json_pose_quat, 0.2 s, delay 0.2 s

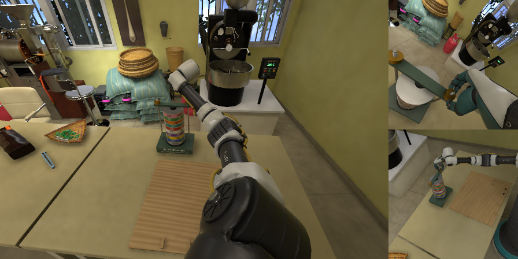R 416 -739 324, 0 1 -100, 42 -91 0, 23, tips 13 27 124, 24 66 125, 6 64 124, -10 41 65, -21 39 59. Base. Head -62 38. Camera 30 -84 748, 37 -69 -63, -88 -47 0
{"arm": {"position": [0.416, -0.739, 0.324], "rotation": [0.003, -0.976, -0.216, -0.002], "gripper": 0.023, "thumb": [0.013, 0.027, 0.124], "index": [0.024, 0.066, 0.125], "middle": [0.006, 0.064, 0.124], "ring": [-0.010, 0.041, 0.065], "little": [-0.021, 0.039, 0.059]}, "base": [0.000, 0.000, 0.000], "head": [-1.078, 0.671]}

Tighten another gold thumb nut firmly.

{"arm": {"position": [0.417, -0.738, 0.324], "rotation": [0.000, -0.995, 0.100, 0.000], "gripper": 0.006, "thumb": [0.019, 0.056, 0.114], "index": [0.022, 0.052, 0.121], "middle": [0.006, 0.054, 0.120], "ring": [-0.010, 0.041, 0.061], "little": [-0.020, 0.040, 0.055]}, "head": [-1.076, 0.670]}
